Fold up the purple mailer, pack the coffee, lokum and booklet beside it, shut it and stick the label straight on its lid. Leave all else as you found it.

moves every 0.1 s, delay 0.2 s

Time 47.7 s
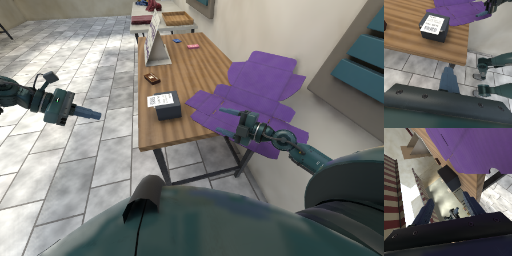C549 R528594345424514564484591461070e611589246 L416588341570566527531506405000e372550251 E486549

R522510485500510502500e467516454
R523511483499510500500e465511455
R523512482499510499500e466507457
R523513482499510498500e467503461
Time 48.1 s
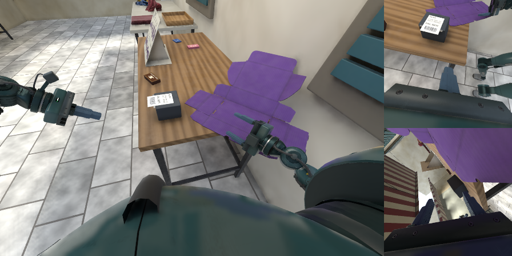C549 R539598340436510577473590466070e597596225 L416588341570566527531506405000e372550251 E486549

R524514481498510497500e467499464
R523514480497509496500e468496467
R522513479497509496500e469494470
R521512480497508496500e472493474
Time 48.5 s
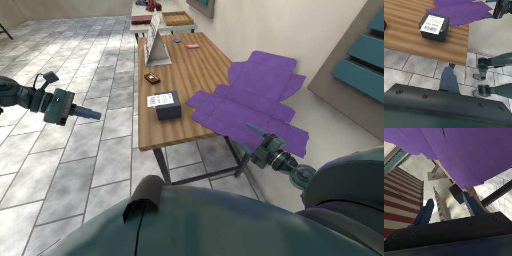C549 R550603332449514585472590468070e583596209 L416588341570566527531506405000e372550251 E486549

R519511481496507496500e475493479
R516510483496506497500e478493483
R514509485497505497500e481493486
R512507487498504497500e485493489
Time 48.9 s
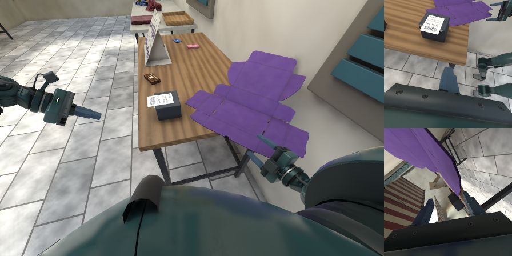C549 R558608323460522589474590466070e572592199 L416587341570566527531506405000e372550251 E486549

R508505490498503498500e489495492
R505503493498502499500e492497495
R503501497
hold
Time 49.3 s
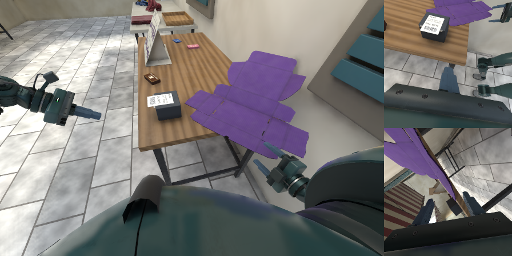C549 R563611318466526590475590464070e566590195 L416588341570566527531506405000e372550251 E486549

hold
R498503507500500499486
R496506513501501499472
R494507518
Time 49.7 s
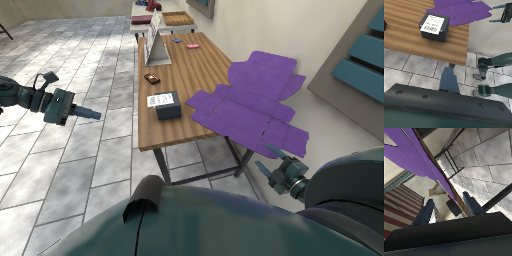C549 R563611318466527590475590464070e566591196 L416588341570566527531506405000e372550251 E486549

R494508520500500500477
R492509523
R492510523500500500486
R494506514
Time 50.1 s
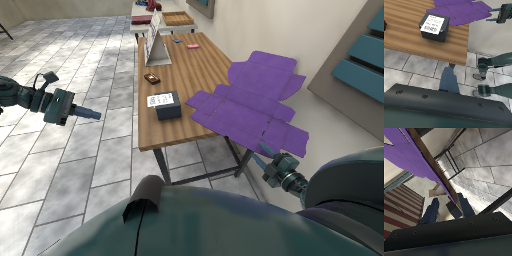C549 R561614326467526591476590465036e566598204 L417588341570566527531506405000e372550251 E486549

R497503504500501500491
R498502499
R498500498500500500491
R499495499
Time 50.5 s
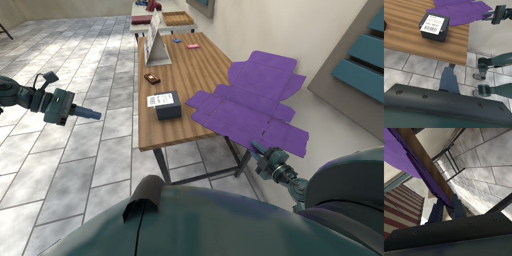C549 R558617331468526591475590465018e565600207 L416587341570566527531506405000e372550251 E486549

R500491500499499500492
R501488501498500500493
R501488501498500501495
hold
